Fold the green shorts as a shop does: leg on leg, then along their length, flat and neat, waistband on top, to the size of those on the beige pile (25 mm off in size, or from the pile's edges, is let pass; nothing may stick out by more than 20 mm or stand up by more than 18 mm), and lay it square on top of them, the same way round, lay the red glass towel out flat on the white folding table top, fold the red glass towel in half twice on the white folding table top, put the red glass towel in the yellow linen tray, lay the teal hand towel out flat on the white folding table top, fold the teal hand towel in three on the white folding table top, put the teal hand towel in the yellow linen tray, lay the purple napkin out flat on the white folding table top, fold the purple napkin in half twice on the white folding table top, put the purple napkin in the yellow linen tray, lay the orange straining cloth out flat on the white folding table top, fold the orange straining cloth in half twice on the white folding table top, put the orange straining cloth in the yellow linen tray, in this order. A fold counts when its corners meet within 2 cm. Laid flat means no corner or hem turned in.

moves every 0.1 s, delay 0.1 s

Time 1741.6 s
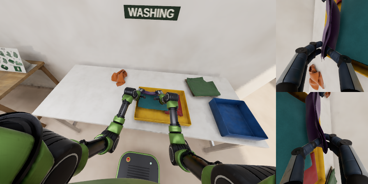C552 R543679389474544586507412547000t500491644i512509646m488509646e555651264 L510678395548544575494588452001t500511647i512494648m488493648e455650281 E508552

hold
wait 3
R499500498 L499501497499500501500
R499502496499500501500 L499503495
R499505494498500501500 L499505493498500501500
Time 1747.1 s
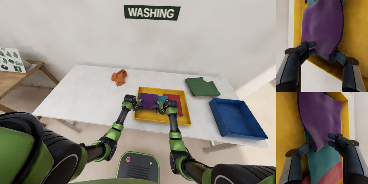C552 R541698368472566569510430571031t500476646i512523647m488523647e555653255 L507699373545567558490569428031t500525645i512477646m488477646e452653272 E508552

R499499486 L498498486
R499499486t500498500i500502500m500502500 L499498486t500502500i500498500m500498500
R498499486499500500500 L499499485499500500500
R498499485 L499498486
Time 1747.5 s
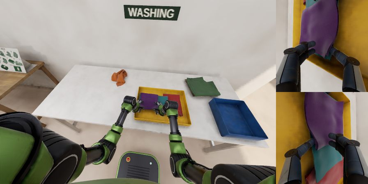C552 R540698364472568568510432572035t500474646i512525647m488525647e555654252 L506698369545568558490568428035t500527645i512475646m488475646e451654268 E508552

R498497486499500501500 L499497486499500500500
R499496487498500501500 L498496487499500500500
R500493491 L498492489
R500490494 L498490492
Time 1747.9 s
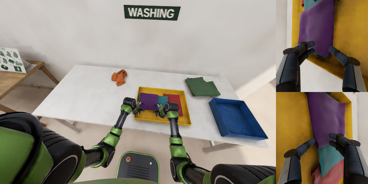C552 R540697359471568567511433573037t500472646i512526647m488526647e555655248 L506698364545569557490568427037t500527645i512474647m488474647e450654265 E508552

R500488495 L498487494
R500487496t500501500m500499500 L498486495t500499500i500501500m500501500
R500487496 L498486495
R501487495501500499500i500499500 L498486495
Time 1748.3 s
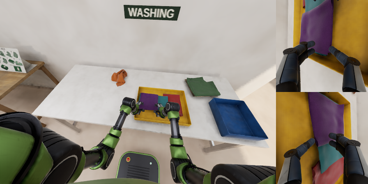C552 R540694357471569566511433574037t500472646i512526647m488526647e555655247 L505694362545569557490567427037t500527645i512474647m488474647e449655263 E508552

R501487495t500501500m500499500 L497486495t500496499i500503499m500503499
R502487495t500501500 L496486495501500500500t500500501i500500501m500501500
R503486495501500500500i500499500m500499500 L495487496t500496499i500503499m500503499
R504487495t500501500 L495487496501500500500t500500501i500501500m500501500
